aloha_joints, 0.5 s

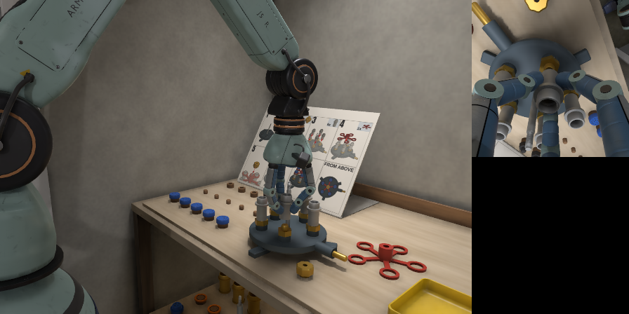R joints 10 20 110 2 41 -131, 427 -80 118, -1 0 -100, -48 88 1, 16, tips 0 -17 146, 13 7 146, -15 9 147. Torso joints 255. Camera -91 -538 379, 63 74 -23, 76 -65 0
[0.181, 0.353, 1.929, 0.044, 0.721, -2.280, 0.12, 0.000, -0.017, 0.146, 0.013, 0.007, 0.146, -0.015, 0.009, 0.147, 0.255]

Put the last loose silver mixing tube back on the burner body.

[0.182, 0.360, 1.936, 0.037, 0.705, -2.276, 0.01, 0.000, -0.006, 0.141, 0.001, 0.001, 0.140, -0.001, -0.002, 0.139, 0.255]
